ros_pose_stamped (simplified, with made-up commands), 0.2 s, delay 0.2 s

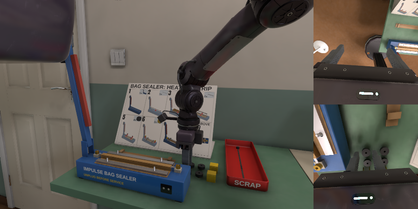R 453 -241 38, 0 0 -100, 100 -2 0, 33. L 494 288 401, 0 0 -100, 0 -100 0, 110. Base. Camera -130 -349 341, 92 33 -18, 34 -94 0
right_pose: {position: {x: 0.4534, y: -0.2406, z: 0.0376}, orientation: {x: -0.713, y: -0.701, z: 0.002, w: 0.001}}
right_gripper: {position: 0.0335}
left_pose: {position: {x: 0.4945, y: 0.2885, z: 0.4015}, orientation: {x: 1.000, y: 0.000, z: -0.001, w: 0.000}}
left_gripper: {position: 0.1100}
base: {forward: 0.0000, left: 0.0000, turn_left: 0.000}

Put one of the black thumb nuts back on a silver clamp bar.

right_pose: {position: {x: 0.4537, y: -0.2413, z: 0.0363}, orientation: {x: -0.713, y: -0.701, z: -0.002, w: 0.001}}
left_pose: {position: {x: 0.4944, y: 0.2884, z: 0.4015}, orientation: {x: 1.000, y: 0.000, z: -0.001, w: 0.000}}
base: {forward: 0.0002, left: -0.0001, turn_left: 0.000}
